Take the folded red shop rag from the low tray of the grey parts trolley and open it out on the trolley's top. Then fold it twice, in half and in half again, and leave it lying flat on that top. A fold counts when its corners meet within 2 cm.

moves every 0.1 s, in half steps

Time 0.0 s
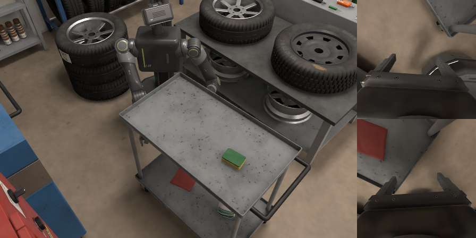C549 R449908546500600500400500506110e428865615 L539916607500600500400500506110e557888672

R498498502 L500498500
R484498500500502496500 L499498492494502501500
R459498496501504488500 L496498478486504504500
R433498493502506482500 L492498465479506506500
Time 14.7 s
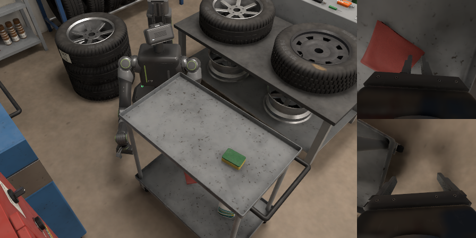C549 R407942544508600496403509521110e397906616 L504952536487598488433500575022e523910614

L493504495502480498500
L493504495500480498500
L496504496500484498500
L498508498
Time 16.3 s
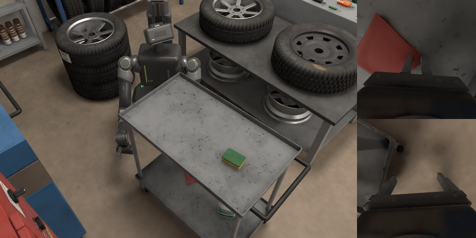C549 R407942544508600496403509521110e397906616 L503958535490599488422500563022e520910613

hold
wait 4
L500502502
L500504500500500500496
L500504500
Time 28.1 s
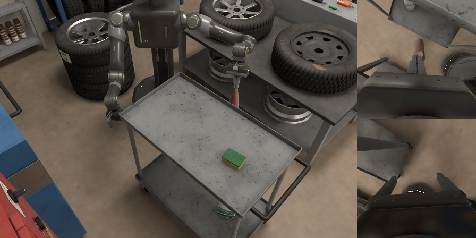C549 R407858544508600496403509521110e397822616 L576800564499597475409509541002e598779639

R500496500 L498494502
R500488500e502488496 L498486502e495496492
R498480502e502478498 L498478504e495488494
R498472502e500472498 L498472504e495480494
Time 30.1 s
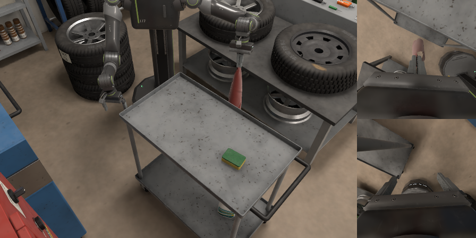C549 R407819544508600496403508521110e397785616 L576762564499597476409509541002e599742639

R498458502e502456496 L498458504e495466492
R498460502e502456496 L498458504e495468492
R498458502e502456496 L498456502e495468492
R500458502e502456496 L498456502e495466492
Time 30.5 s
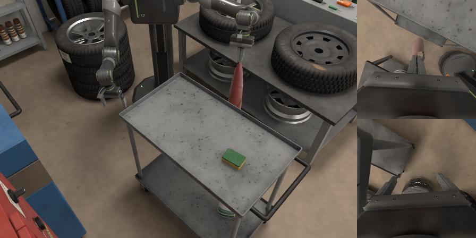C549 R407810544508600496403508521110e397776616 L576752564499597476409509541002e599733639

R500460502e502456496 L498460504e495468494
R498458502e502456496 L498458504e495468492
R498460502e500456496 L498458502e495468492
R498460502e502456496 L498458502e495468492
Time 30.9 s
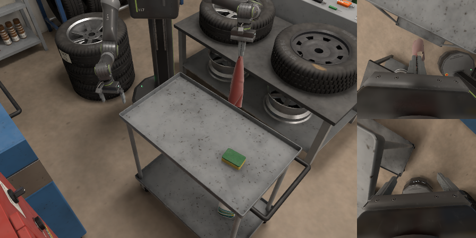C549 R408801544508600496403509521110e397767616 L576743564499597475409509541002e599724639

R498458502e502456496 L498458504e495468492
R498456502e502456496 L498456504e495466492
R498458502e502456496 L498458504e495468492
R498462502e502458496 L498460502e495470492
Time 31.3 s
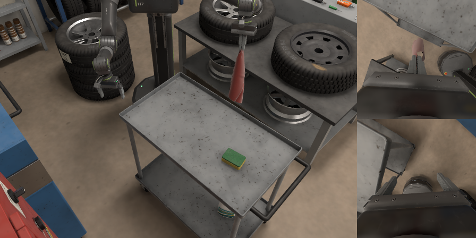C549 R408792544508600496403509521110e397758616 L576735564499597476409509541002e599715639

R498460502e502458496 L498458502e495470492
R498462502e502458496 L498460502e495470492
R498460502e502456496 L498460504e495468492
R498458502e502456496 L498458504e495468492
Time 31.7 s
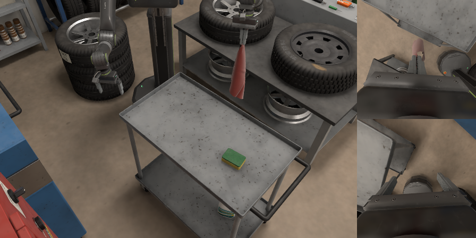C549 R407784543508600496403508521110e397749616 L576726564499597476409509541002e599706639

R498458502e502456496 L498458504e495468492
R498462502e502458496 L498460504e495470492
R498468502e502460498 L498466504e495474494
R498474502e502462500 L498474504e493478495
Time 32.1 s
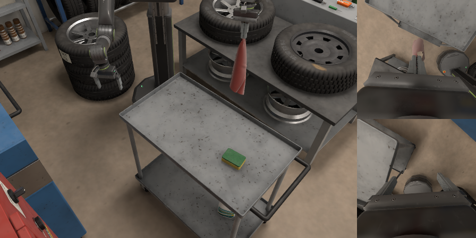C549 R407776543508600496403509521110e397741616 L576718564499597476409509541002e599698639

R498482504e502472498 L498480502e493486495
R498490504e502484498 L498486502
R498494502
hold
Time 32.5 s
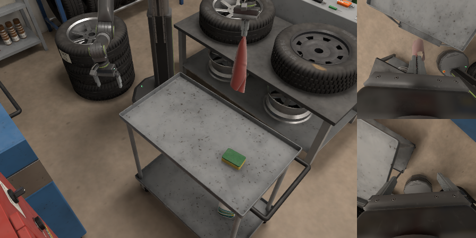C549 R408773544508600496403509521110e397737617 L576715564499597476409509541002e599695639

hold
L498496504
hold
R498498502
hold
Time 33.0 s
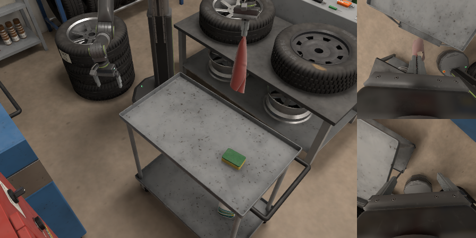C549 R407773544508600496403509521110e397737617 L576715564499597475409509541002e599695640

L496488498496498502500
L489470493489494505500
L484452486483490508500
L482438480477486511500
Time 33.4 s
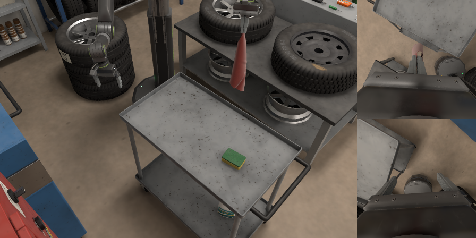C549 R408773543508600496403509521110e397737617 L574708561496594466407509535002e600691640

L479432476473484513500
L479428474471484513500
L477432472473482515500
L470442469478480519500
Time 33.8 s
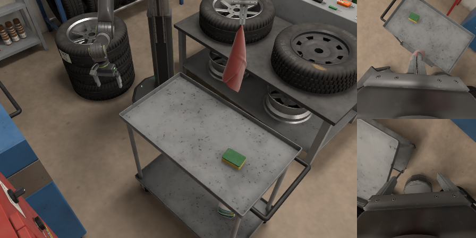C549 R407773544508600496403509521110e397737617 L569693555492585447402503521002e601684641

L466458466484478520500
L462474462490476521500
L459486460494476523500
L458492462497476525500
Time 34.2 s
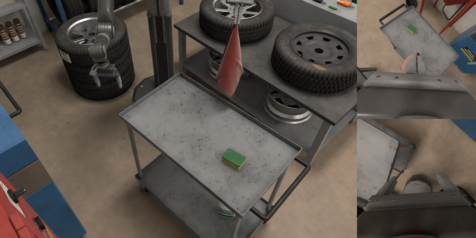C549 R407773543508600496403508521110e397737616 L561689545488579440401487503002e595690630

L460494464499474524500
L460494462499474524500
L458494462499474524500
L458494462499476524500
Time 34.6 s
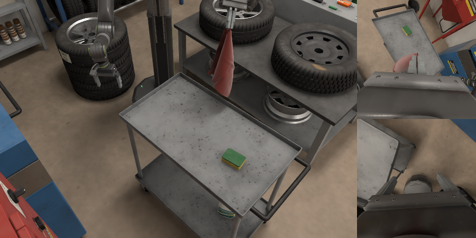C549 R407773543508600496403508521110e397737617 L552688536485577437407468483002e585698617

L457494460499476524500
L460494462498474522500
L460494462498474522500
L457494460501474524500
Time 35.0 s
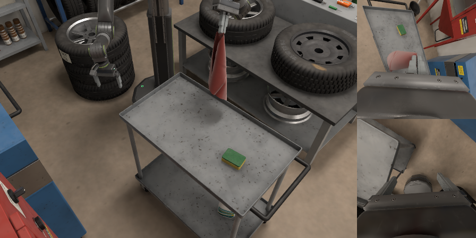C549 R407773543508600496403508521110e397737617 L543687527484574434419452466002e574702607

L455500457501474524500
L451504453500474522500
L450508449502474520500
L450512447504474518500
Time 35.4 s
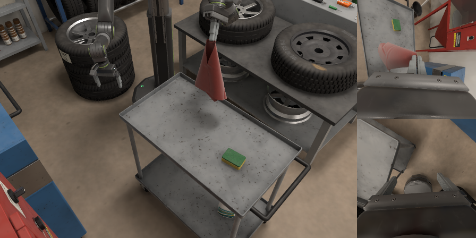C549 R407773543508600496403508521110e397737617 L532689515485573433437441450002e559705597

L450514449504476518500
L450512449504476518500
L450512449504476518500
L450514449504476518500
